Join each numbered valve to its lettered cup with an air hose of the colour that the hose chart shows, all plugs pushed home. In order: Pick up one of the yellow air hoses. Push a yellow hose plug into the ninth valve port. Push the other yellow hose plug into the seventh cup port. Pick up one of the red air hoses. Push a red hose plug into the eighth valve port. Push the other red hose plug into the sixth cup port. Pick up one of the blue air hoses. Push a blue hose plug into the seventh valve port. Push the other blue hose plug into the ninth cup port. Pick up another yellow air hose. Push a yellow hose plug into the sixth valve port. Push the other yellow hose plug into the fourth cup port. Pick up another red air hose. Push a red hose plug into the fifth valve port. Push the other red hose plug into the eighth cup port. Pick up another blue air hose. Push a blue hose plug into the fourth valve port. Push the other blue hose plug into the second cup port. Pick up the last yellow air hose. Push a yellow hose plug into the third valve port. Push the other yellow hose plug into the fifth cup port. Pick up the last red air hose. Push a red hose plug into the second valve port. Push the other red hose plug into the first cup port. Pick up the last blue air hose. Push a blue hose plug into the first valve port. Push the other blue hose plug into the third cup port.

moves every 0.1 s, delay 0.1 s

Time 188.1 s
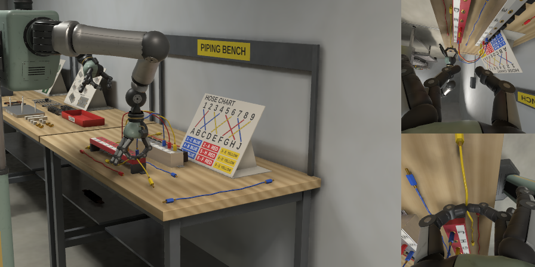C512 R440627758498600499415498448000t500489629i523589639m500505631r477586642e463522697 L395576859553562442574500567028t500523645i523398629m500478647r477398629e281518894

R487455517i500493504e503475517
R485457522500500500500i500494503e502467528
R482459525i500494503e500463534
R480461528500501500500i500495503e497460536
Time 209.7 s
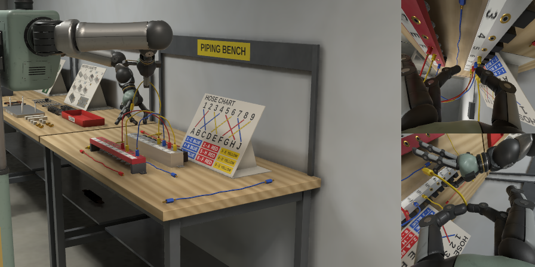C512 R442565836486564576489423563000t500489629i523577645m500504631r477586642e464514707 L430609851535580452573508567028t500523644i523399630m500478646r477400632e333532898

L471467487501484504500
L478464480501484504500e481483505
Re500497502 L485461477500484504500e493483503
L492461478500485504500
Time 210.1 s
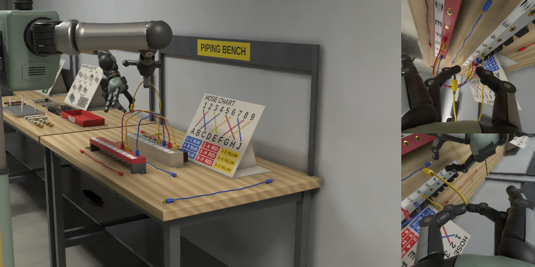C512 R442565836486564576489423563000t500489629i523577645m500504631r477586642e464514707 L420596845541583462556510582028t500523644i523399630m500478646r477400632e323527900

L498464482500487504500
L501472486500489503500
L501481490500493502500
L500489494500497501500
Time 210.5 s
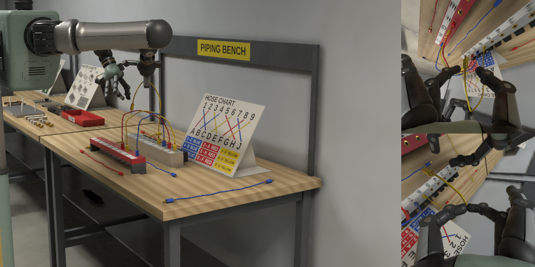C512 R442565836486564576489423563000t500489629i523577645m500504631r477586642e464513707 L420582838544585470539512591028t500523644i523399630m500478646r477400632e326521900

L499495498500499501500
hold
hold
hold
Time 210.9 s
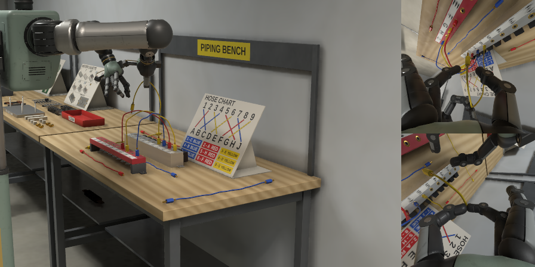C512 R442565836486564576489423563000t500489629i523577645m500504631r477586642e464513707 L420580838543585470538513592028t500523644i523399630m500478646r477400632e328520900

hold
hold
L502502498499503499500
L505506498498507498500
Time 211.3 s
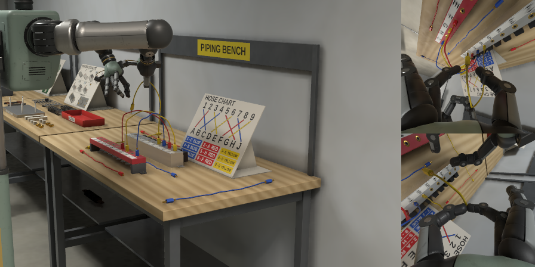C512 R442565836486564576489423563000t500489629i523577645m500504631r477586642e464513707 L420581838543585470538513591028t500523644i523399630m500478646r477400632e328520900

L507510498496511497500
L509511497495514497500
L509512496495514497500
L509511494496511497500
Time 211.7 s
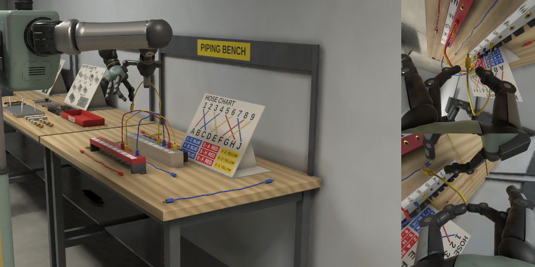C512 R442565836486564576489423563000t500489629i523577645m500504631r477586642e464513707 L424585837540581458554516583028t500523644i523399630m500478646r477400632e328523899

L508510492498507499500
L507508491t500500501m500501501r500497498
L505507492t500496500m500504500
L503504494t500492500m500508500
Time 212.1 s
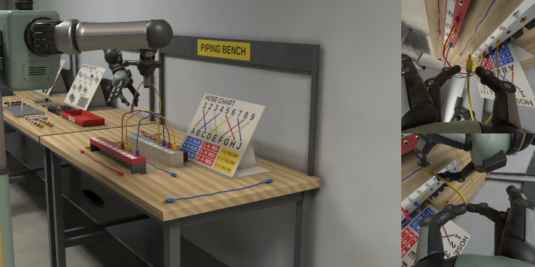C512 R442565836486564576489423563000t500489629i523577645m500504631r477586642e464513707 L427590834537580452561518577028t500524645i523399630m500478647r477399631e332526898

L501501497t500495500m500505500
L500500499t500496500m500505500
Lt500496500m500504500
Lt500497499m500505498r500501501
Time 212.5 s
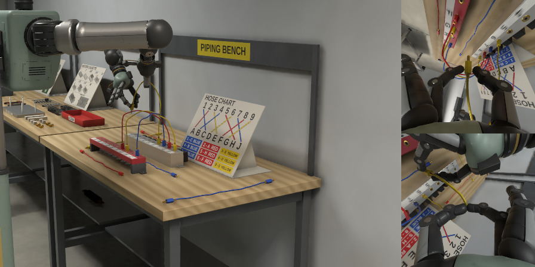C512 R442565836486564576489423563000t500489629i523577645m500504631r477586642e464513707 L428591833537580452561518577015t500517645i523399630m500485647r477398629e334527898

Lt500489496i500501501m500517493r500504504
Lt500498500i500499499m500504499r500499500
Lt500488496i500501501m500517493r500503502
Lt500479490i500504503m500530483r500504503
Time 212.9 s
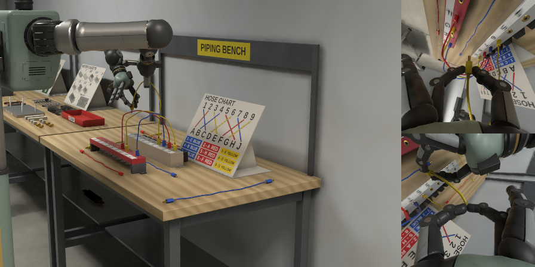C512 R442565836486564576489423563000t500489629i523577645m500504631r477586642e464513707 L428591833537580452561518577010t500515644i523399631m500488646r477399630e334527898

Lt500475486i500507506m500535477r500506505
Lt500476487i500507505r500505504
Lt500476487i500506505m500536477r500504503
Li500507505
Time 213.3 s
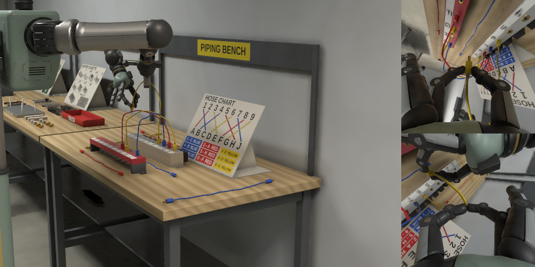C512 R442565836486564576489423563000t500489629i523577645m500504631r477586642e464513707 L428591833537580452561518577007t500513644i523406637m500489646r477407637e334527898

Li500507504r500503502
Li500504503
Rr500503498 Li500503502
Rt500501498i500507497m500499497r500504497 Li500503502r500501501
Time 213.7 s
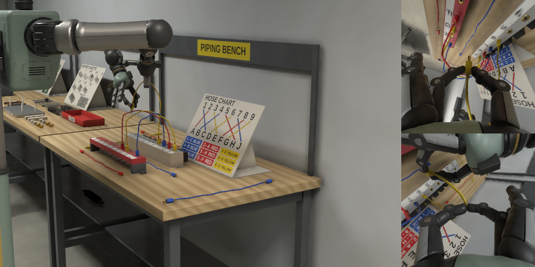C512 R442565836486564576489423563000t500489629i523577645m500504631r477586642e464513707 L428591833537580452561518577007t500513644i523412641m500489646r477411640e334527898

Rt500494499i500516491m500508499r500511492 Li500501500
Rt500490500i500516491m500515500
Rt500490501i500513491m500514501r500515488 Li500501500
Ri500512491 Li500504502r500499499
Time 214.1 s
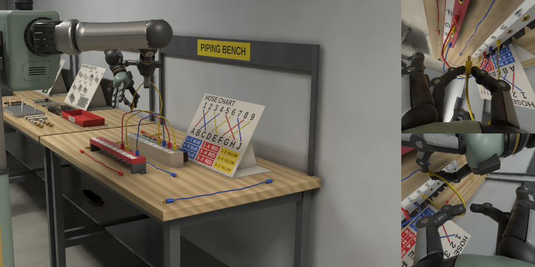C512 R442565836486564576489423563013t500483629i523593637m500514630r477594636e464513707 L428591833537580452561518577007t500513644i523414642m500489646r477413641e334527898

hold
Li500504502
hold
Li500503501
hold
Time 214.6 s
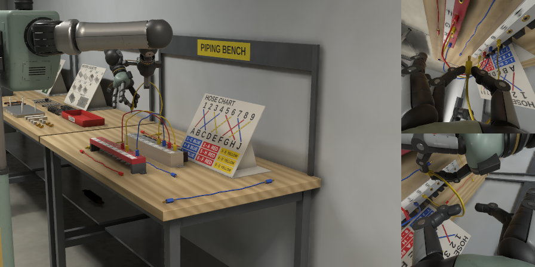C512 R442565836486564576489423563024t500478629i523603629m500520630r477601630e464513707 L428591833537580452561518577007t500513644i523420644m500489646r477416643e334527898

Li500503501
R499498498
R500496495
R500493491
R499490482499499498500 L495503500500498499500
R498488472498498496500 L489509500501496498500
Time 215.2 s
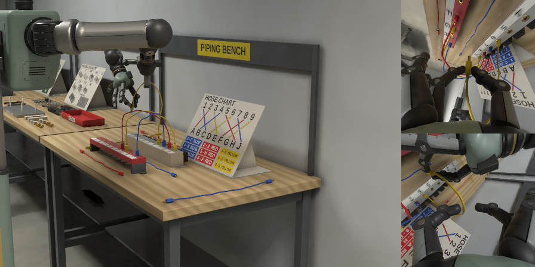C512 R442563834486564576489423563024t500478629i523602629m500520630r477601630e464512705 L428591833537580452561518577007t500513644i523422645m500489646r477416643e334527898

R494491464496495494500 L480518501502494496500
R491496458493492491500 L472527503503491495500e465510503
R489504456492490489500 L466533504503489494500
R489513457491489488500 L465537504503488493500
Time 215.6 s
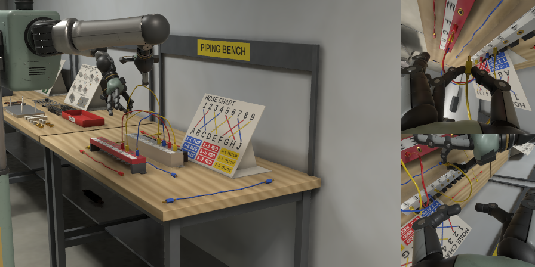C512 R441560819488570571477429566024t500478629i523602629m500520630r477601630e462508694 L421599834545579458554513583006t500513644i523423645m500489646r477416643e323531899

R491521459490488489500 L469539503503489493500
R495527461490487489500e495496489 L476537503502491495500
R498531462490487489500 L486531502501495497500
R499533462490486490500 L493525500501498498500
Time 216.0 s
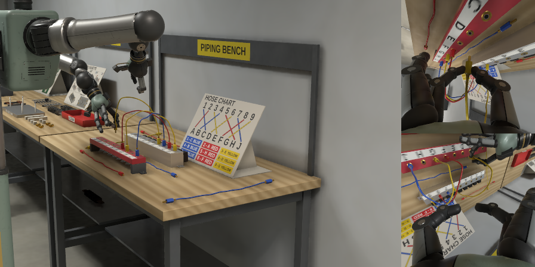C512 R437569801489580559454444569024t500478629i523602629m500520630r477601630e460506686 L408615836558576470541505591006t500513644i523423645m500489646r477416643e306537898

R499533463489486491500 L498517499
R498533463489486491500 L499510499
R497533463490486491500 L499504499
R497533464490485491500
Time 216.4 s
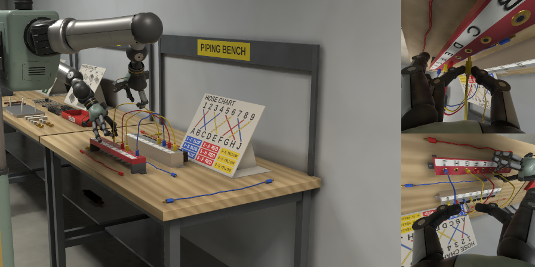C512 R437584785491590543433462564024t500478629i523602629m500520630r477601630e458508682 L406623836559575472540503592006t500513644i523423645m500489646r477416643e304541896

R496533468490485492500
R493535472489485494500e505504510
R489535482489485494500
R486536491490485494500
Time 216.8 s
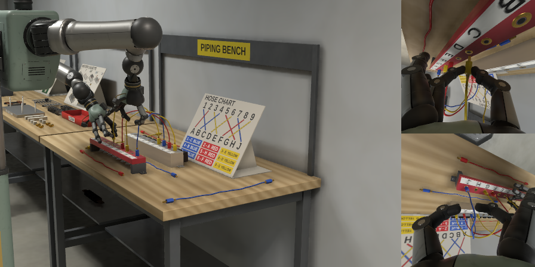C512 R435599770493596528416479550024t500478629i523602629m500520630r477601630e459511682 L406624836560575472540503592006t500513644i523423645m500489646r477416643e304541896

R482538498489484495500
R480537503489485496500
R480533505491486497500 L499499500
R482529503492488498500
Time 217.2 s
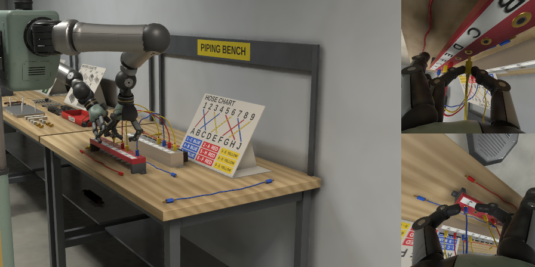C512 R429616768496599511405493531024t500478629i523602629m500520630r477601630e464517701 L406624836559575472540503592006t500513644i523423645m500489646r477416643e304541896

R487520501495492498500
R492512500497495499500
R497506500 L499499498500499500500
hold
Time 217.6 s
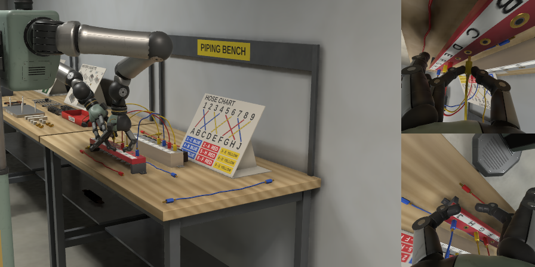C512 R423626769498600501402497518024t500478629i523602629m500520630r477601630e464523715 L406624837560575472540503592006t500513644i523423645m500489646r477416643e304541896

R499499499500500500500 L500500499500500500500
hold
hold
hold
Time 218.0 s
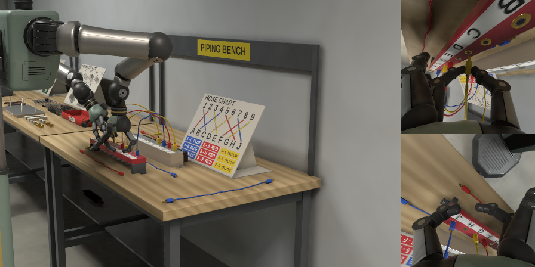C512 R423626770497600501402497518024t500478629i523602629m500520630r477601630e464524716 L406624836560575472539504592006t500513644i523423645m500489646r477416643e304541896

hold
R500505498t500497500m500503500e500500501 L499500498
R501513498t500495500m500506500 L498501497500500501500
R501523498t500495500 L498502497
R501531498 L500502498
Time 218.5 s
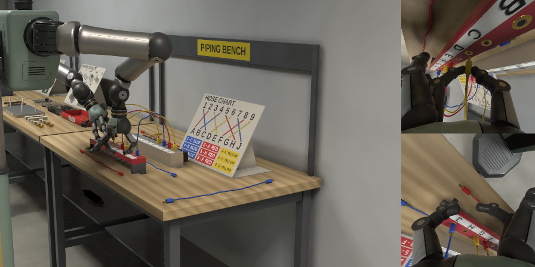C512 R423629769498600501402497518028t500476629i523602629m500522631r477601630e464525716 L406624836559576472539504592006t500513644i523423645m500489646r477416643e304541896

R501535498 L500504499
R500533499 L499506499
R500525499 L499507499
R500517498t500504500m500498500r500501499 L499507499
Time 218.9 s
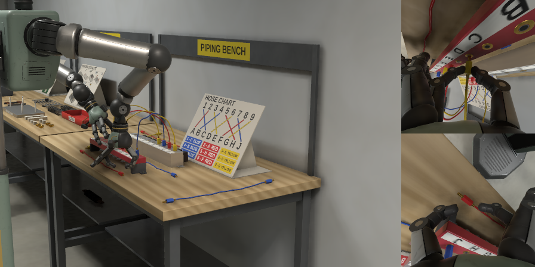C512 R424643769497600500402497518035t500473629i523602629m500526631r477601630e463534717 L406626836559576472539504592006t500513644i523423645m500489646r477416643e305543896

R500509498t500507500m500495500 L498509499
R499505499t500510500m500491500 L497512500
Rt500510500m500490500 L497512500
R500500500t500499499m500498499 L496514500500500501500
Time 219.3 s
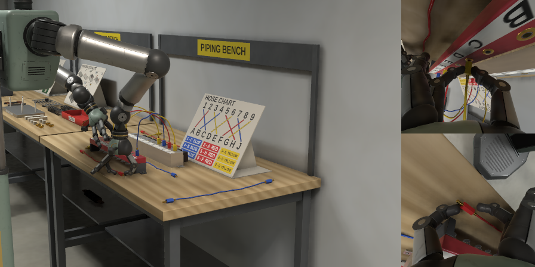C512 R424649769497600501402497518025t500479629i523602629m500521631r477601631e462538717 L406628836560575472539504592006t500513643i523423645m500489645r477416643e305544896

Rt500499499i500497502m500498498r500499501 L496515500
Ri500493506m500498497r500495504
Rt500503499m500495498r500492506 L497508500
Ri500494505r500493505 L498504499t500479490m500534480
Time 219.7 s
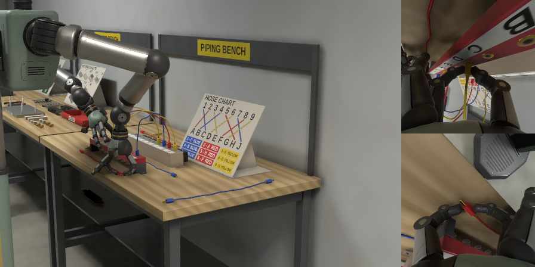C512 R424649769497600501402497518018t500480628i523599632m500517629r477599632e462538717 L406630836560574471539504592006t500512643i523423645m500489645r477416643e305545895

Ri500494505m500497500r500493505 L499502499t500484493m500527486e505499501
L499500499t500488495m500522490e505498501
R500498499t500503499i500498501m500497500r500493504 Lt500490496m500517492
R501496496r500494504 Lt500492497m500514494
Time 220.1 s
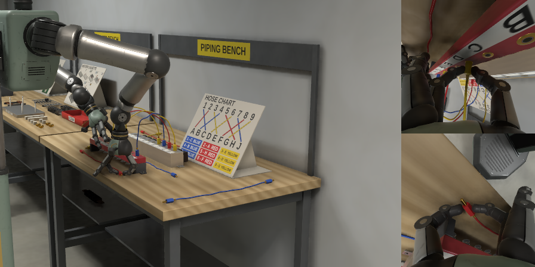C512 R424649769497600501402497518014t500482628i523592638m500514629r477595636e462538717 L406629836559575471539504592007t500513644i523423645m500489646r477416643e306544896

R503494490m500497499r500494504e502492494 Lt500495498m500510496
R505494483500499499500t500503500i500503498m500496499r500493504 Lt500496499m500508497
R507495474500497500500i500502498r500494504 Lt500497499i500498499m500507498r500495497
R509496468500495500500t500503500i500502499m500496499r500494503 Li500496498r500494496
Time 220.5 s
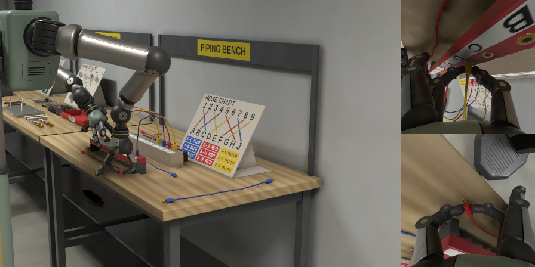C512 R425647765498600501402497517010t500484628i523588641m500512629r477587640e463535713 L406629836559575471539504592008t500514644i523423645m500488646r477416643e306544896

R510498467500491500500t500503499i500501499m500496498r500495502 Li500494497m500506498r500493495
R509499468500487500500t500503499m500495498 Lt500497499i500494497r500494496
R509500470500484500500t500503499i500502499r500497501e494496466 Li500494497m500505498r500494496
R508500471499482500500e492500467 Lt500498499i500495497r500494496
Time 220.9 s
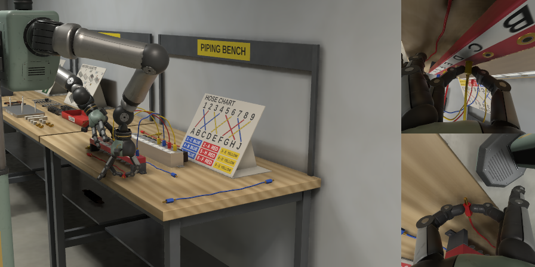C512 R429646752497600501400497504008t500485628i523586642m500511629r477580644e462532698 L406629836559575471539504592009t500514644i523417642m500488646r477412640e306544896

R508500471499482500500i500504497m500496498r500501500e492497470 Li500496498r500496497
R508500472500482500500t500502500i500505496m500497499r500504498e490497468 Lt500496499m500506498
R508500473500482499500t500501500i500506496m500498499r500507497e487501467 Lt500494498i500501501m500509497r500501500
R507502474500483499500i500509494r500508495 Lt500492498i500506503m500511496r500502501
